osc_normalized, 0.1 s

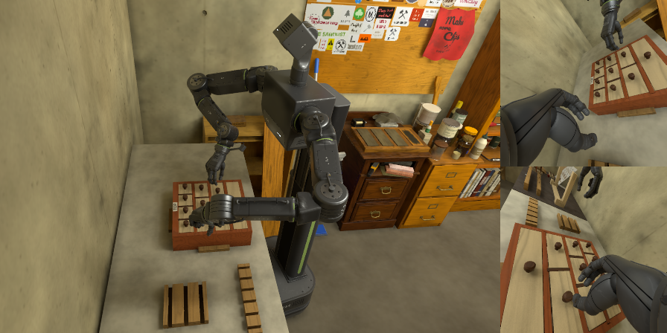R 350 4 152, -6 9 -99, 82 58 1, 22, tips 13 26 103, 20 61 105, 5 61 104, -8 34 54, -18 33 49. L 493 312 231, 0 0 -100, -34 94 0, 30, tips 12 -18 104, 20 -60 105, 5 -61 105, -9 -34 56, -18 -33 50. Base. Camera 698 1030 1068, -34 -72 -61, -93 36 9

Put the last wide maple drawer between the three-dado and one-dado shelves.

[-0.002, 0.002, 0.095, 0.003, -0.003, -0.004, 0.16, 0.000, 0.000, 0.000, 0.000, -0.009, 0.003, -0.002, -0.013, -0.002, 0.000, 0.000, 0.000, 0.000, 0.000, 0.000, 0.000, 0.000, 0.000, 0.000, 0.000, 0.000, 0.25, 0.000, 0.000, 0.000, 0.000, 0.000, 0.000, 0.000, 0.000, 0.000, 0.000, 0.000, 0.000, 0.000, 0.000, 0.000, 0.000, 0.000, 0.000]
